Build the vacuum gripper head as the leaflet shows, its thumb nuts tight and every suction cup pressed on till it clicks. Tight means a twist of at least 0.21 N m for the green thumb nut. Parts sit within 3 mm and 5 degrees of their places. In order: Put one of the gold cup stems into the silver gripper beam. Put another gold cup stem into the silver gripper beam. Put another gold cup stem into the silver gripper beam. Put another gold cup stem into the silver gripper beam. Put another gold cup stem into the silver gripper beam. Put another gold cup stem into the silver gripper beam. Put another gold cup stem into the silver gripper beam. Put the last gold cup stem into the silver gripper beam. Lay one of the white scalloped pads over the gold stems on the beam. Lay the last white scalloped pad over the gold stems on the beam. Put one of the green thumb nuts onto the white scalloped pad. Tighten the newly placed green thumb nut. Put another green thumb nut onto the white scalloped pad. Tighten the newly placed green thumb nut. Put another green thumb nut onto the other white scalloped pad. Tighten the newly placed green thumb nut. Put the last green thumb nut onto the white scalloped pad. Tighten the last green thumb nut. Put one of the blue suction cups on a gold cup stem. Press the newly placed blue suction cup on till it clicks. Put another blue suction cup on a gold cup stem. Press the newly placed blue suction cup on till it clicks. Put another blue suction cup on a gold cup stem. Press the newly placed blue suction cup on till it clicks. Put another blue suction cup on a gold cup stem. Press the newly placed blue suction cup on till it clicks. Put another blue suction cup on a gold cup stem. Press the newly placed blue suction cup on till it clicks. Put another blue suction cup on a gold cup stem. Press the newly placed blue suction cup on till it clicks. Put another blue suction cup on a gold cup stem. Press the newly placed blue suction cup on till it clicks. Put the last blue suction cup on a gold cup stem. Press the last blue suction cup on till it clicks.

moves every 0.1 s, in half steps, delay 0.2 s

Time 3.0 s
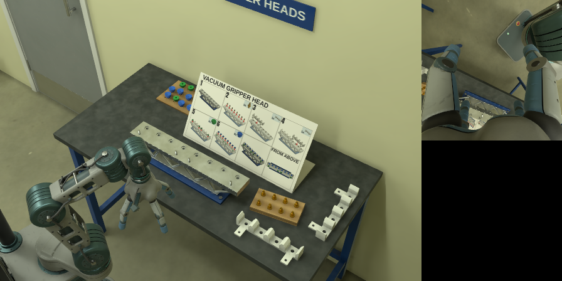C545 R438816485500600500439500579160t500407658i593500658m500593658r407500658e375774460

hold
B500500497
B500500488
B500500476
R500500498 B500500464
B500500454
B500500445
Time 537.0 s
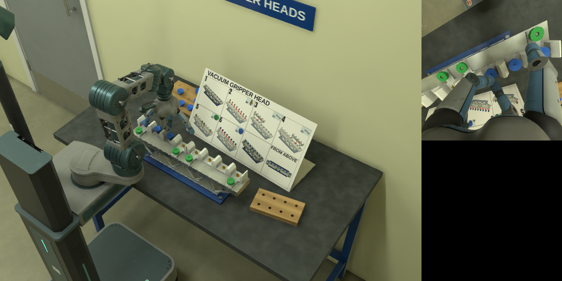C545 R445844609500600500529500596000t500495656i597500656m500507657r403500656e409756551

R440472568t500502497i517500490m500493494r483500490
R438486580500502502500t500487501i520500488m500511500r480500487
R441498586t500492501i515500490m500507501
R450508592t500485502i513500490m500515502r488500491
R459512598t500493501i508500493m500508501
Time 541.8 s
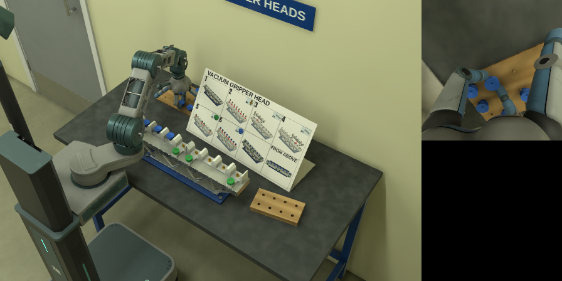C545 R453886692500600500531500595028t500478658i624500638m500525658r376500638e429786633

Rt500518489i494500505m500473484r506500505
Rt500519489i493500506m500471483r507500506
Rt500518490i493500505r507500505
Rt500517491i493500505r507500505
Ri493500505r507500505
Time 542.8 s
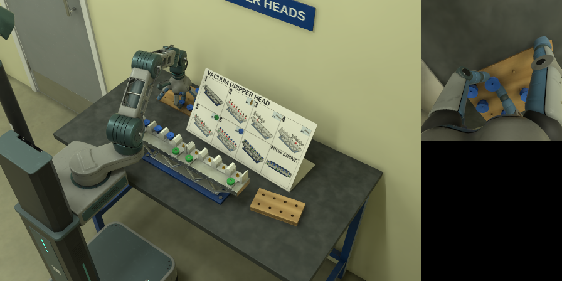C545 R453886692500600500531500595023t500481656i609500650m500523657r391500649e429786633

R500498500i493500503
R500486500r506500503
R500474500
R500466500
R500466500
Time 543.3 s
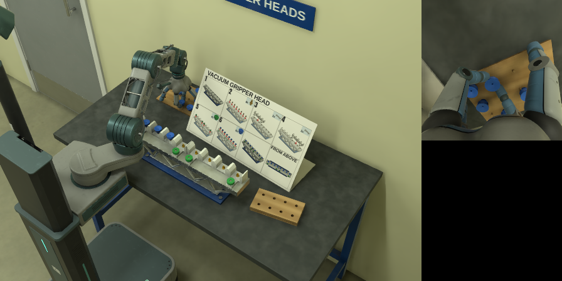C545 R453885692500600500531500595023t500481656i599500655m500523657r400500654e429785633

R498468500
R494468501
R484464499
R470458496
R451450492e476474475
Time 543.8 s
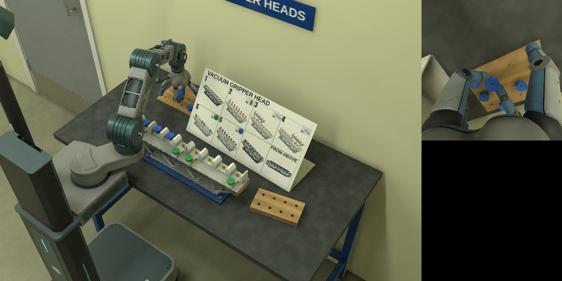C545 R452877692500600500531500595023t500481656i598500655m500523657r402500655e428782631

R437442488500498500500
R430436480
R428434472500498502500
R431434458498498502500
R437436445498496502500
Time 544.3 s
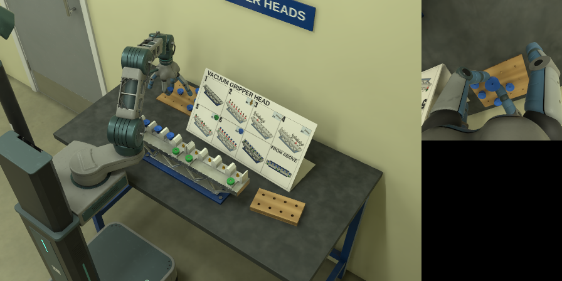C545 R439863689501600501530499595023t500481656i598500655m500523657r402500655e421773623

R444442432
R452446423500496502500
R468452414
R485456408498496502500
R506466403
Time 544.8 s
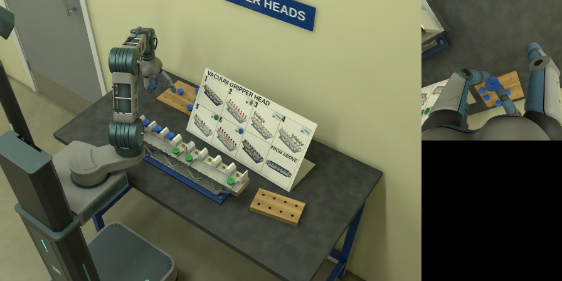C545 R423847675501600501527499596023t500481656i598500655m500523657r402500655e414762605

R525474403
R537482401498498500500t500516492i500500501m500471483
R545486403
R549488406
R551490406498498502500
